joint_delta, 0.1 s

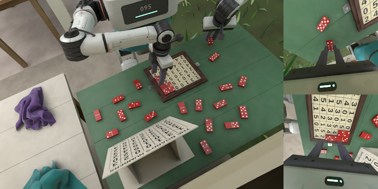R joints 109 13 -97 104 -74 91 -9, 369 -27 841, 2 -14 -99, 99 14 0, 61. L joints 101 71 -90 134 -65 109 -130, 234 296 839, -34 10 -94, -29 -96 0, 26. Torso joints 205. Base. Camera 834 -146 1574, -48 3 -88, 27 96 -12

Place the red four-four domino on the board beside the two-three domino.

R518572503520523513555480 L528409516452560491588475 B500500500
